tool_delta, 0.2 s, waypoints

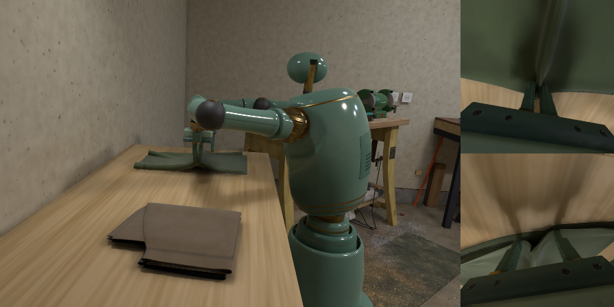R -99 403 1509, 10 93 -36, 97 0 26, 64. L -110 377 1266, 0 100 0, 100 0 -6, 10. Base. Camera 1231, 1 27 96, 100 -6 0

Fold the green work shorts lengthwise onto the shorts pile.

R499498501501506506500 L500500500500500500496 B500500500
